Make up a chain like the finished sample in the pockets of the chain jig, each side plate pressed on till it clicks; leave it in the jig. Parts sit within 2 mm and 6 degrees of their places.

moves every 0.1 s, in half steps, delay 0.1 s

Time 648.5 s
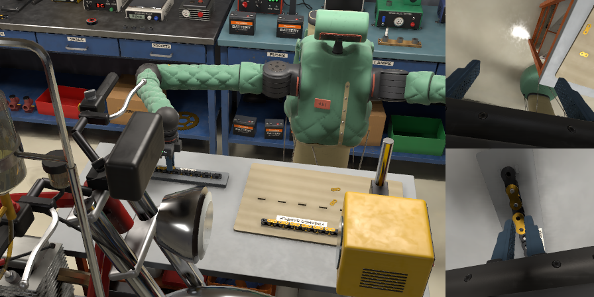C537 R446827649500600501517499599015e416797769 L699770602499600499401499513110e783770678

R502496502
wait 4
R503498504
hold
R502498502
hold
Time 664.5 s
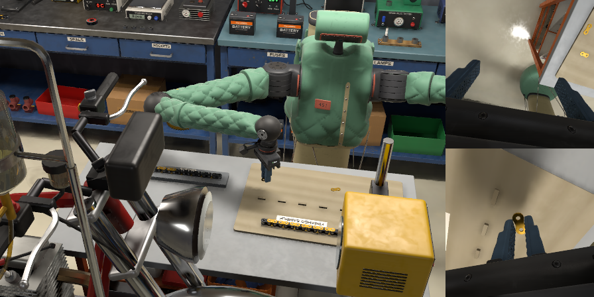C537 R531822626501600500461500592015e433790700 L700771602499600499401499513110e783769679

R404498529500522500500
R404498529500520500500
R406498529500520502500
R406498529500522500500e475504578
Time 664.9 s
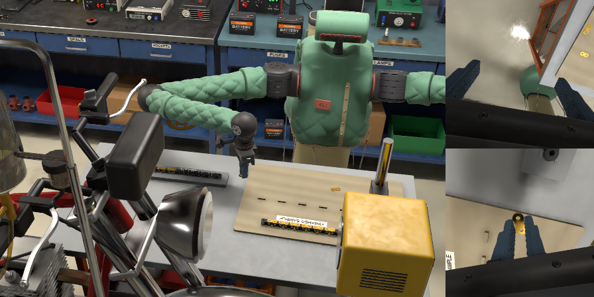C537 R511822632501600500475500597015e424792718 L700770602499600499401499513110e783770679

R404498529500522500500
R404496529500520500500
R404498529500520502500
R405498527500522502500
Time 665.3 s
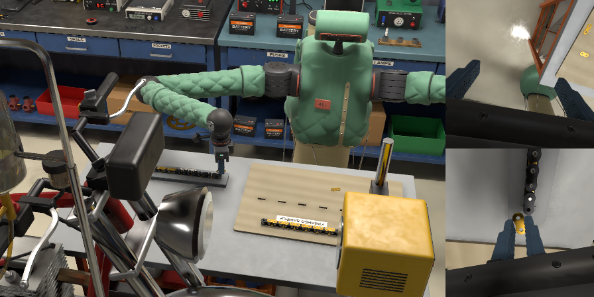C537 R491822638501600500490500600015e419794737 L700770602499600499401499513110e783769679

R403498527500522500500
R408498529500520500500
R406498531500520500500
R415506527500518502500
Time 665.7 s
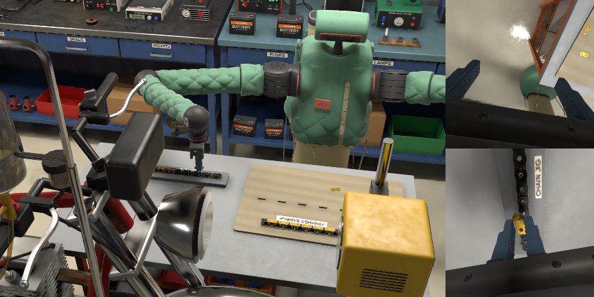C537 R470822643501600500506500600015e416795752 L700770602499600499401499513110e783769679

R425514524500516502500
R446518518500512502500
R466514512500508500500
R485506507
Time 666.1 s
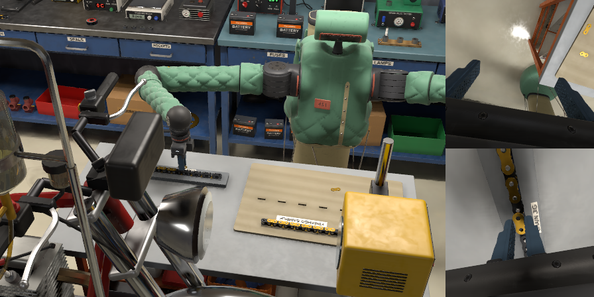C537 R457825647501600500516500599015e416797764 L699770602499600499401499513110e783769679

hold
hold
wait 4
R504496501
R506496501
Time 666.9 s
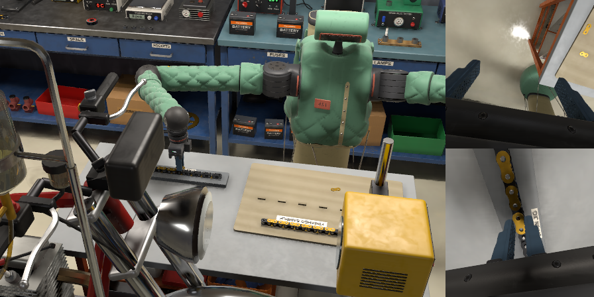C537 R455826648501600500517500599015e416797765 L699770602499600499401499513110e783769679

hold
hold
hold
R502500502
R504504499
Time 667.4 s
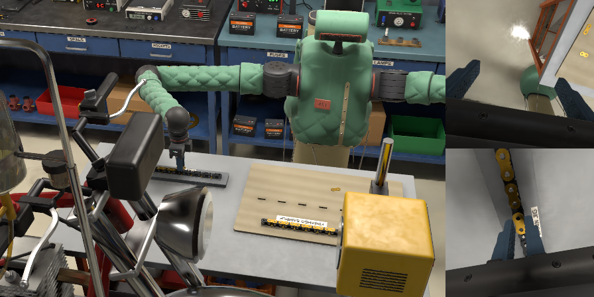C537 R456826648501600500517500599015e416797765 L699770602499600499401499513110e783769679

R506504499
R504504499
hold
R502498502
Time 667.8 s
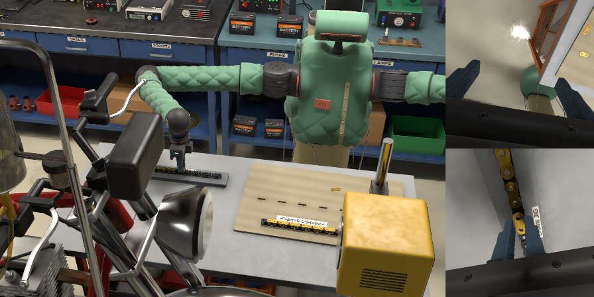C537 R456828647501600500517500599015e416797765 L699770602499600499401499513110e783769679

hold
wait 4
R502498502
R502500502
hold
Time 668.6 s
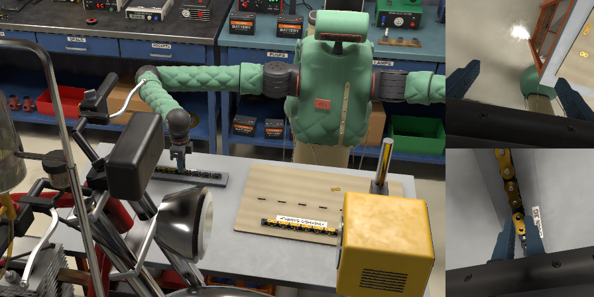C537 R456828647501600500517500599015e416797765 L699770602499600499401499513110e783769679

R500500502
hold
hold
R502502502
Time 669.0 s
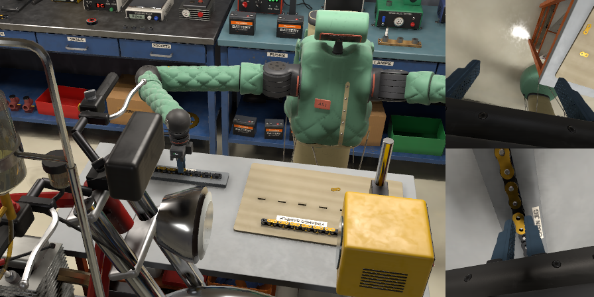C537 R456828647501600500517500599015e416797765 L700770602499600499401499513110e783769679

hold
R502496502
hold
hold
hold
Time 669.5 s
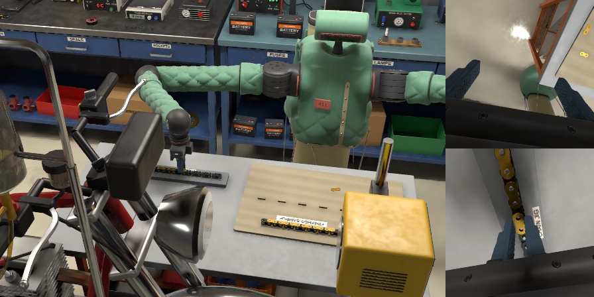C537 R456828647501600500517500599015e416797765 L699770602499600499401499513110e783769679

hold
hold
hold
R500498502
hold
R501498504
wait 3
R500498502
hold
R502500502
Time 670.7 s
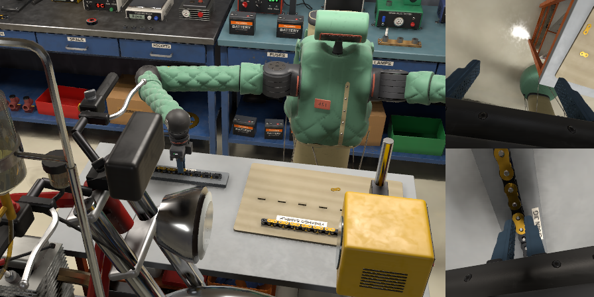C537 R456829647501600500517500599015e416797765 L700770602499600499401499513110e783769679

hold
hold
R502498502
hold
hold
R502500502
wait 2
R502502502
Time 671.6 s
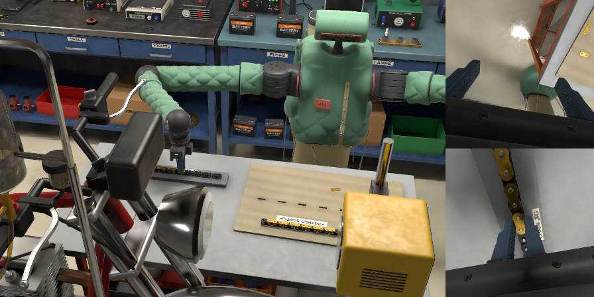C537 R456829647501600500517500599015e416797765 L699770602499600499401499513110e783769679

R502502502
R502504502
R502506502
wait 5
R502504502
R502500502
R502498502
R502496502
hold
R502494502
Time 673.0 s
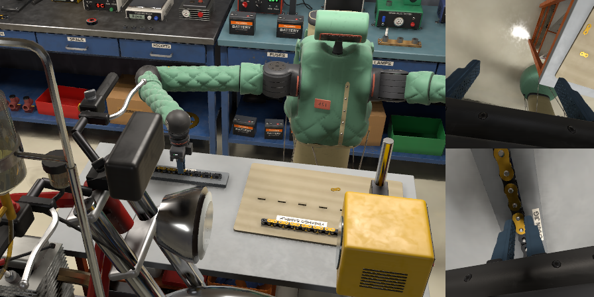C537 R456829647500600501517499599015e416797765 L699770602499600499401499513110e783769679

hold
hold
hold
hold
hold
